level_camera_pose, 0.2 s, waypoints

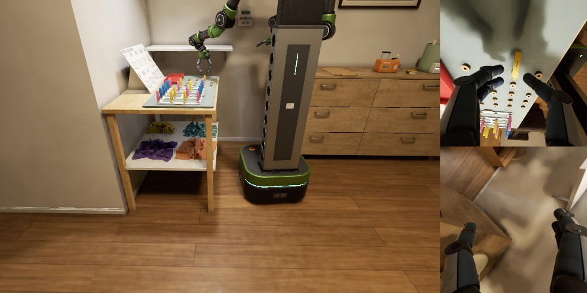R 343 220 1912, -36 73 58, -66 -64 39, 126, tips 0 -75 146, 12 74 147, -12 74 147. L -124 355 1897, -1 97 -26, 100 1 0, 32, tips 0 25 145, 12 -24 147, -12 -24 147. Base. Camera 1188, 0 48 88, 100 0 0
R586555728464573558434436539126t500500500i500500500m500500500 L469589724499597474600501500032t500500500i500500500m500500500 B500500500

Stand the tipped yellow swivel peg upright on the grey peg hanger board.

L470590724500597474600500501031
